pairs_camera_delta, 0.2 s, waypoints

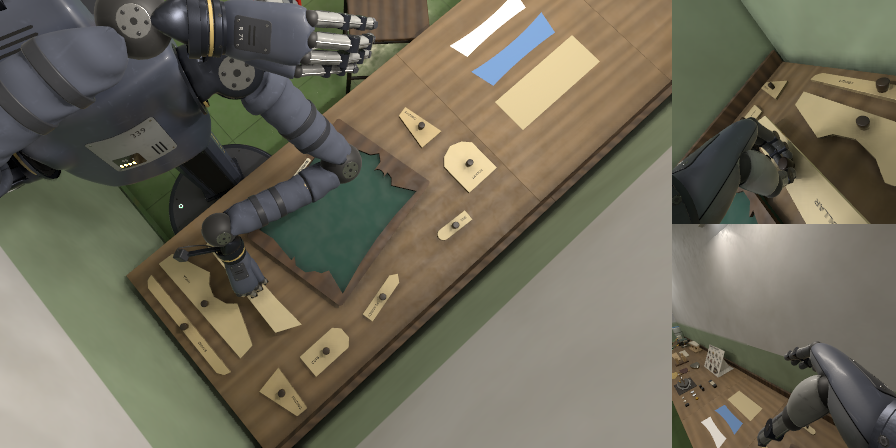R -11 -256 533, 55 -42 73, 82 43 -38, 96, tips 15 -12 123, 21 106 124, 4 106 125, -13 107 122, -28 104 102. L -229 147 1097, -1 17 99, -35 -92 15, 10, tips 15 -34 124, 21 -60 125, 3 -59 126, -12 -53 122, -28 -55 109. Camera 1181, 1 -17 -99

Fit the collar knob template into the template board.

R: position x=+0 y=+0 z=+0 thumb thumb_x=+0 thumb_y=+0 thumb_z=+0 | L: position x=+7 y=-3 z=+0 rotation rx=+0.0 ry=+0.3 rz=+2.0 grip=-10 thumb thumb_x=+2 thumb_y=-19 thumb_z=-7 index index_x=-1 index_y=+12 index_z=-4 middle middle_x=+1 middle_y=+7 middle_z=-3 ring ring_x=+0 ring_y=+0 ring_z=+0 little little_x=+0 little_y=+0 little_z=+0
